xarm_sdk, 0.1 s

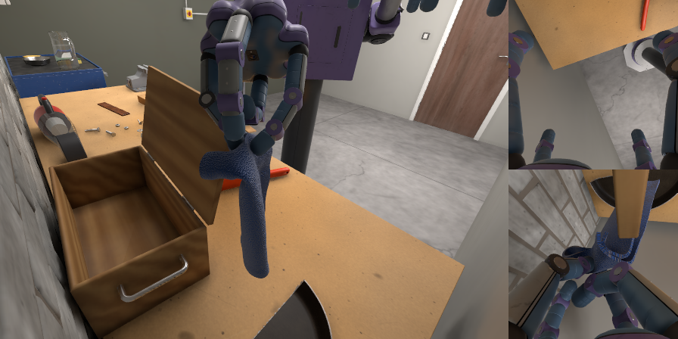R 929 -312 347, 70 -7 -71, 24 96 14, 3, tips 0 -9 178, -23 0 138, 1 14 180, -50 0 179. L 685 -7 501, 0 0 -100, -44 -90 0, 195, tips 0 110 179, 110 0 179, 0 -110 179, -110 0 179. Camera 1196 -324 478, -84 7 -54, 5 100 5
right.set_servo_cartesian([929.4, -311.8, 347.3, 168.6, 43.2, 158.3])
right.set_gripper_position(15)
right.move_thumb(0.0, -9.2, 178.1)
right.move_index(-22.5, 0.1, 137.6)
right.move_middle(0.9, 13.8, 179.7)
right.move_ring(-50.1, 0.0, 178.8)
left.set_servo_cartesian([685.5, -7.0, 500.5, 180.0, 0.0, -26.0])
left.set_gripper_position(850)
left.move_thumb(0.0, 109.8, 178.8)
left.move_index(109.9, 0.0, 178.8)
left.move_middle(0.0, -109.9, 178.8)
left.move_ring(-109.9, 0.0, 178.8)

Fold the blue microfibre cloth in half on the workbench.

right.set_servo_cartesian([941.1, -358.4, 352.2, 156.0, 43.9, 149.4])
right.set_gripper_position(0)
right.move_thumb(0.0, -2.7, 175.1)
right.move_index(-22.8, 0.1, 137.3)
right.move_middle(-0.4, 4.0, 174.2)
right.move_ring(-50.0, 0.0, 178.9)
left.set_servo_cartesian([685.0, -6.9, 500.3, 180.0, 0.1, -26.0])
